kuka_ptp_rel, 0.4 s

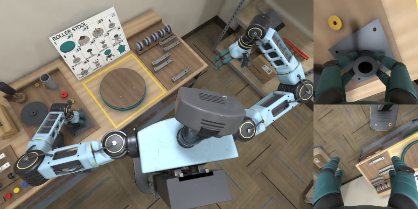R joints 116 71 -82 113 -68 115 138, 376 -302 1192, 0 0 -100, 0 100 0, 112, tips 19 -66 131, 19 66 131, -19 66 131, -19 -66 131. L joints 91 102 -123 107 -101 59 -82, 300 498 822, 0 0 -100, -1 -100 0, 32, tips 19 23 130, 19 -25 131, -19 -24 131, -19 22 131. Torso joints 731. Base. Camera -24 165 1861, 33 -14 -93, -16 -98 9

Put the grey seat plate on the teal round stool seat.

R: PTP_REL {A1 0.02, A2 0.16, A3 0.02, A4 0.11, A5 0.02, A6 0.01, A7 -0.04}
L: PTP_REL {A1 0.93, A2 0.35, A3 3.79, A4 4.16, A5 -0.40, A6 5.20, A7 3.44}
L: GRIP(16.5)
L: SET_index({index_x 0.0, index_y 1.0, index_z -1.0})
